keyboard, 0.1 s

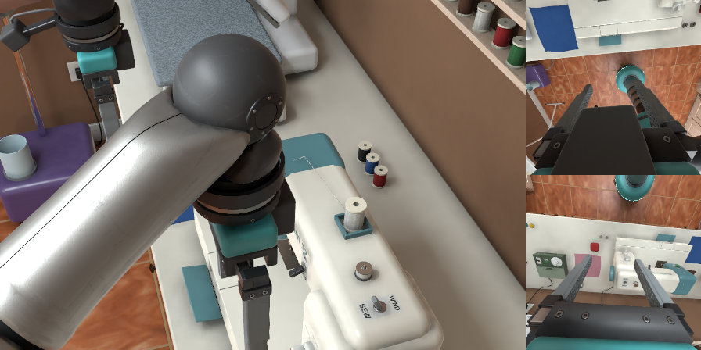R -21 463 319, 0 100 0, -29 0 96, 80. L -193 523 623, 0 100 0, 29 0 -96, 80. Camera 935, 0 69 72, 100 1 0

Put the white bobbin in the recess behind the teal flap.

R> f5 L> f4
